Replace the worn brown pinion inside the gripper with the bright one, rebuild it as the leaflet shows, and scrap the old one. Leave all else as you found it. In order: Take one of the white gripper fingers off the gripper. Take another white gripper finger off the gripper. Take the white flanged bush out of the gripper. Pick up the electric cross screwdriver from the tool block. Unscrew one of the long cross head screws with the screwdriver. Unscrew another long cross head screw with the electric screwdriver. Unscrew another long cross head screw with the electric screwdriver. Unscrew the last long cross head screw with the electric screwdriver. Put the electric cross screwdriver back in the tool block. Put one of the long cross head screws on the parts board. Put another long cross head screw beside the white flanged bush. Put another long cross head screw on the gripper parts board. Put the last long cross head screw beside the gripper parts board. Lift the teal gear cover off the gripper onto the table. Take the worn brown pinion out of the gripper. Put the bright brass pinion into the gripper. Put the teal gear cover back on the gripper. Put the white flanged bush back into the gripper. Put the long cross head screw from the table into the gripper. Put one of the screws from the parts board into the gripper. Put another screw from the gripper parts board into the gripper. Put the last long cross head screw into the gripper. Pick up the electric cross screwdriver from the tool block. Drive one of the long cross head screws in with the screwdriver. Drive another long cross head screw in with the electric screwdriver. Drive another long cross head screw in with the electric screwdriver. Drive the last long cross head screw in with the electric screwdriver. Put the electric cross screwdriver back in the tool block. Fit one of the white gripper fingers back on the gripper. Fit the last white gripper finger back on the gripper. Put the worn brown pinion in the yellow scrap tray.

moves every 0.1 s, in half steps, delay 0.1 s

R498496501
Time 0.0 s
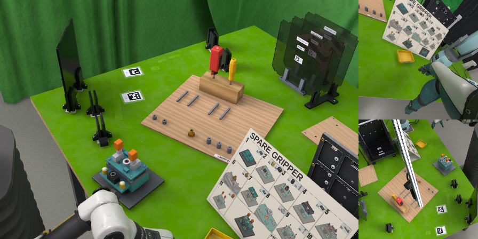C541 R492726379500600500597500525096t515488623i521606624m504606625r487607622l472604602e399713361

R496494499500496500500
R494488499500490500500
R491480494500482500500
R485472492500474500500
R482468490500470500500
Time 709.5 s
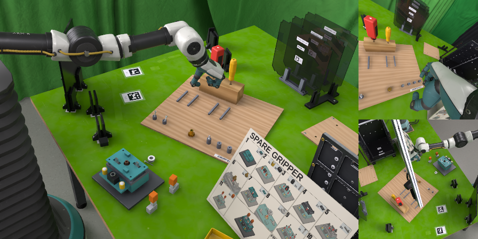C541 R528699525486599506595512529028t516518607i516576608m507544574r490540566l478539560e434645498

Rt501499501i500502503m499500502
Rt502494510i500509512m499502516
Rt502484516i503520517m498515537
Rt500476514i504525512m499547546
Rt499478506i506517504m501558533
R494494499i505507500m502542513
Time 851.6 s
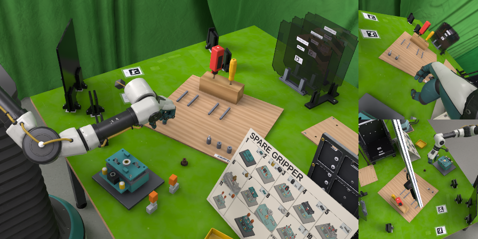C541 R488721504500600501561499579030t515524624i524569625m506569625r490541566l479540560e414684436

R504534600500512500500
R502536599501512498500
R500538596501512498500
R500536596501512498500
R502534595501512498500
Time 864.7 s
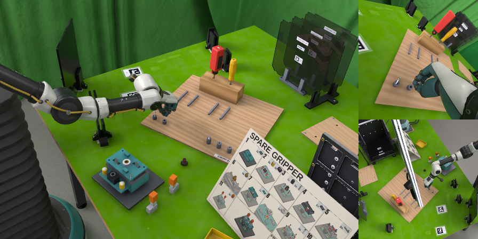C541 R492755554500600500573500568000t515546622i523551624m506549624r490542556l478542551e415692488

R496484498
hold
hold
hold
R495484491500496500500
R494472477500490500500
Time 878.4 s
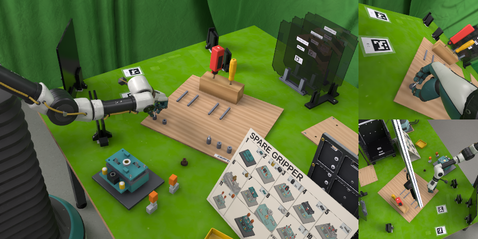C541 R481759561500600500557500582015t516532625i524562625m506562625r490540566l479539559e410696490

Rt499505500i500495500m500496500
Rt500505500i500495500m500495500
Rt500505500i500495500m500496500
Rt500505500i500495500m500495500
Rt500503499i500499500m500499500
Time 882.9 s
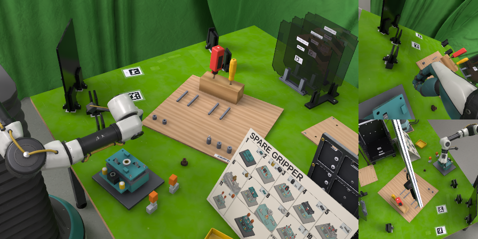C541 R460732500498600501509499600000t515546623i524553625m506552624r489543556l478542550e405685425

R480528455500486500500
R485520471500492500500
R492510485498496499500
hold
hold
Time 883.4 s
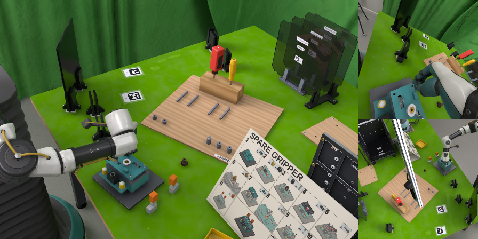C541 R456738491498600500500500600000t515546623i524553625m506552624r489543556l478542550e402681418

hold
hold
hold
R501498503
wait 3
R497498501
R496500498
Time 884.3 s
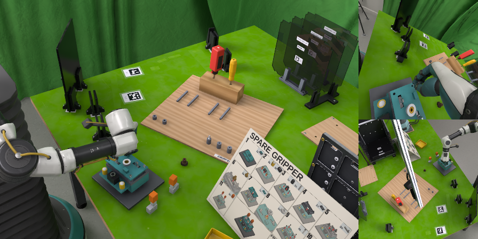C541 R457738491498600500500500600000t515546623i524553625m506552624r489543556l478542550e402681418

R498502499
R497504501
hold
hold
hold
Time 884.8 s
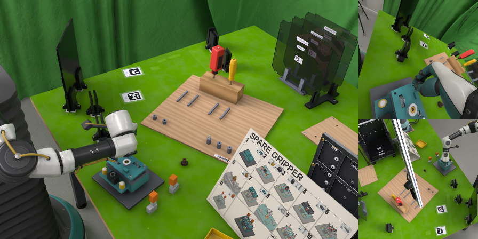C541 R456739491498600500500500600000t515546623i524553625m506552624r489543556l478542550e401681418

hold
R500496500
hold
R500500500
R499502502
R499502502
R500502500
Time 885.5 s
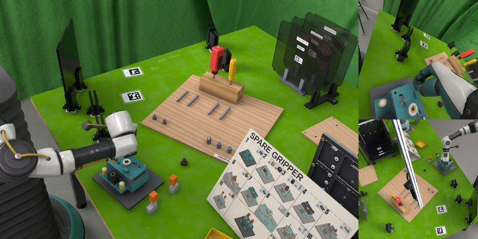C541 R456740491498600500500500600000t515546623i524553625m506552624r489543556l478542550e401682419

R500504500
R499504502
R499504502
R499504502
R497506501
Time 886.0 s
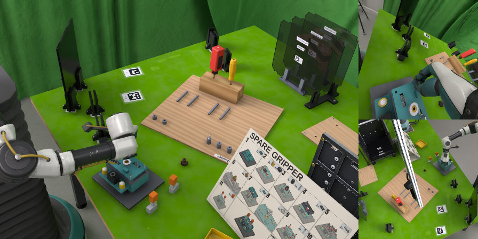C541 R457742491498600500500500600000t515546623i524553625m506552624r489543556l478542550e401683419

R497504501
R497502501
hold
hold
hold
Rt501503499i499498499m499500500r500500501l500500501
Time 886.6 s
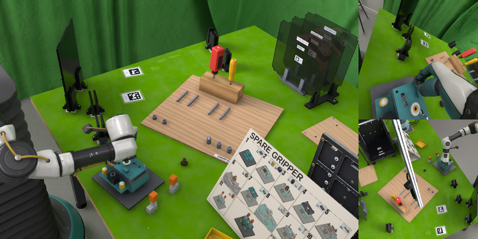C541 R456743490498600500500500600000t515546623i524553625m506552624r489543556l478542550e400684420

Rt500493500i500505500m500506501r500499504
Rt500483501i501512500m500513501r501498508l501498504
Rt500480501i501513500m501515501r500499506l501498505
Rt500485501i501513500m500512501
Ri499509500m500508501r500500502
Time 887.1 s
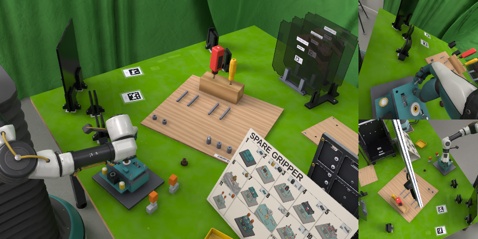C541 R456743490498600500500500600021t515530624i525565625m506566625r490541563l479540555e400683420

Ri499504500m500503500r500500502l500500502
Ri499499500m500499500
Rr500500501l500500502
Rr500499501l500500502
hold
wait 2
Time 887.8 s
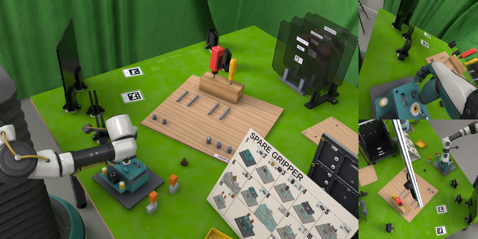C541 R456743490498600500500500600029t515525624i524568625m506569625r490540566l478540559e400683420

hold
R498474504t500502500m500499500
R503452504500502500500t500506499i500498500m500497499r500500498l501500499
R529438514500510500500t500501500i500500501m500499500r501500500l501499500
R555436525500520500500t500504499i500498499m500497499r500500499l501500499
R574434536500526500500t500499500i500499500m500500501r500500501l500500501
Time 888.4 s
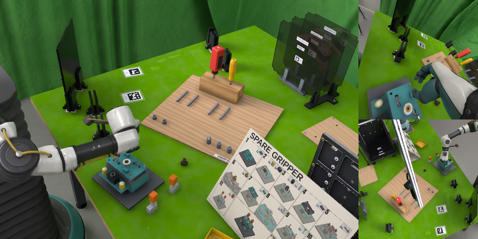C541 R460734492498600500505500600024t515528624i524568626m506567625r490540565l479539559e403680418

R578436541499528497500t500504499i500497499m500498499r500500499l500500499
R578438541499528497500t501507499i499497500m500497499r500500497l500500497
R577440538499528497500t500499500i500501500m500499500r500500501l500500501
R575444537499528497500t500502500i500499500m500498500r499500500l500500501
R575450537499530497500t499494501i501502500m500502501r500500502
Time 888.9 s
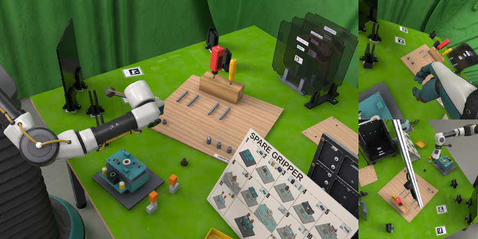C541 R480719502499600500529500596018t516532623i523565625m506564624r490540564l479539558e413682431

R577458538499532497500i500501501r500500501l500500501
R579468539499532497500t500496501
R579470539501532498500
R579470539500532500500
R580468537498532499500
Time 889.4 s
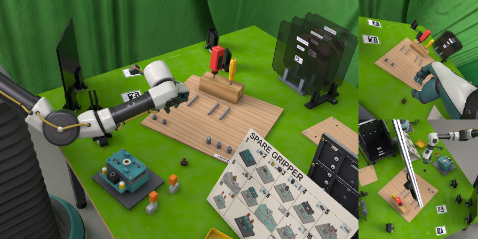C541 R501710511499600501554500584024t515527624i523567626m506566625r490540566l479539559e424680450

R583466536499532497500
R583468536499532497500
R579470539499532497500
R562478533499526497500
R542486523499518497500
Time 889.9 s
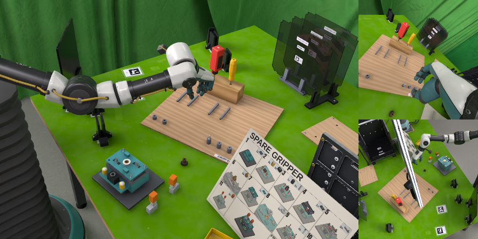C541 R522703521498600500575501566024t515527624i523567626m506566625r490540566l479539559e434668471

R522492511
hold
hold
hold
hold
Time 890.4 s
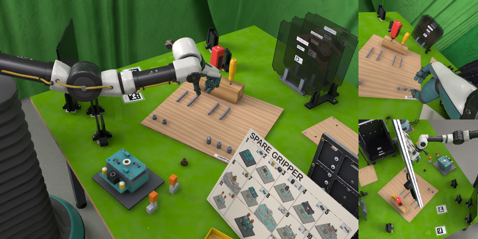C541 R526702523499600500579501562024t515527624i523567626m506566625r490540566l479539559e436661477

hold
hold
R494496499
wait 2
R494494499
hold
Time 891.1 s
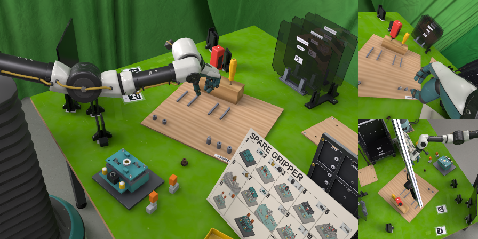C541 R526702523499600500579500562024t515527624i523567626m506566625r490540566l479539559e436661477

hold
R498498499
R499506497e502504501
R498518499e503522499
R496534500e503540499
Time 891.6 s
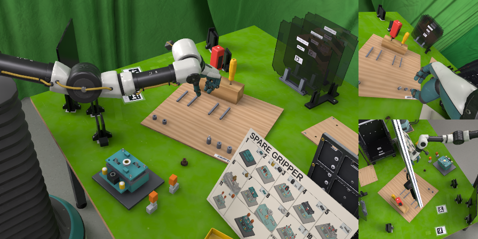C541 R526703523499600500579500562024t515527624i523567626m506566625r490540566l479539559e436662477

R497542501e503548499
R497550501e503554499
R496558500e501558498
R496550500e501554498
R496536498e504548497
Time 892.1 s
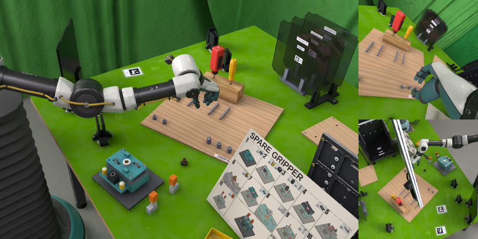C541 R526718523499600500579501562024t515527624i523567626m506566625r490540566l479539559e437675476

R496534500e505548498
R496540500e505550498
R497542501e504550500
R498540499e505550498
R496542500e505552498
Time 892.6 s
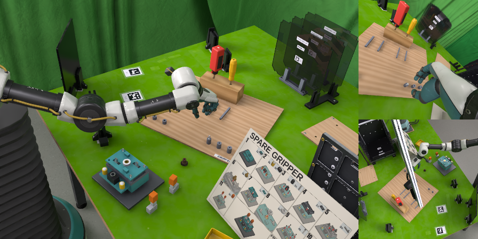C541 R527729523499600500579501562024t515527624i523567626m506566625r490540566l479539559e437689476

R496536500e505550498
R496534500e505548498
R496536500e505550498
R496538500e505550498
R497536501e505550498
